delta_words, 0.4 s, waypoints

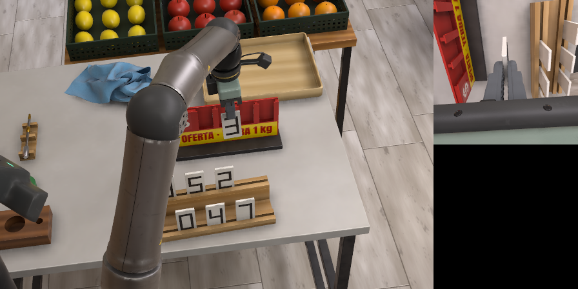R -31 1129 1137, 4 100 0, 15 0 -99, 5. Camera 1356, -4 74 68, 100 6 0

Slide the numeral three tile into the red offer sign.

R left 61 up 23 away 89 tipaway 1 cw 2 tipright 2 close 5
